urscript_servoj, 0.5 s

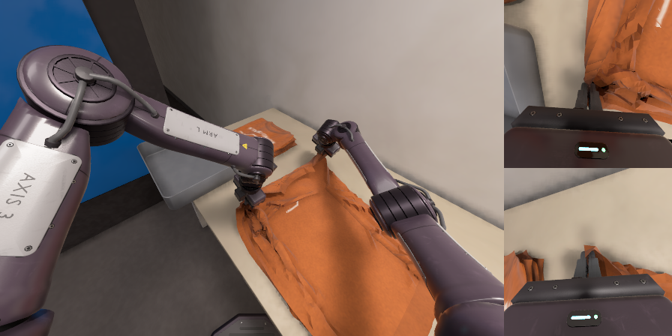R joints 63 19 -33 35 -33 -58 -80, 778 -340 64, 47 -27 -84, -77 -60 -24, 3. L joints 115 -1 -130 93 -56 10 127, 504 14 69, 23 12 -97, -78 -57 -26, 3. Torso joints 688. Base. Head 0 45. Camera 130 -9 604, 71 0 -71, 0 -100 -1
servoj([1.0932, 0.3253, -0.5788, 0.6113, -0.5827, -1.0171, -1.4038]) # right
rq_move(249) # right
servoj([2.0068, -0.0161, -2.2766, 1.6191, -0.9727, 0.1777, 2.2163]) # left
rq_move(249) # left
set_torso([0.688])
set_base([0.000, 0.000, 0.0000])
set_head([-0.0012, 0.7850])

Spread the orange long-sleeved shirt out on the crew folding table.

servoj([1.0733, 0.3348, -0.6044, 0.6392, -0.5569, -1.0167, -1.3890]) # right
rq_move(246) # right
servoj([1.9881, -0.0134, -2.2815, 1.6076, -0.9678, 0.1827, 2.2096]) # left
rq_move(253) # left
set_base([0.000, 0.000, -0.0006])
